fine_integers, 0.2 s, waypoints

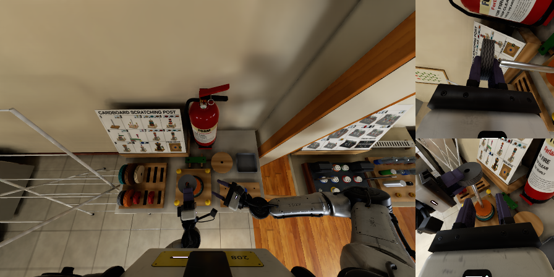R 232 -43 282, 42 86 -28, 90 -44 0, 42. L 220 84 270, 99 12 0, 0 0 -100, 18. Base. Head 0 69. Camera 216 0 912, 36 0 -93, 0 -100 0
23250,-4315,28237,-17881,-11093,-13398,4193,22044,8424,26996,-12650,11251,-11200,1755,0,0,0,14,12014

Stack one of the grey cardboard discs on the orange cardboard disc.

23255,-4320,28239,-17880,-11094,-13398,4193,22085,8422,26431,-12654,11259,-11198,1263,0,0,2,16,12014
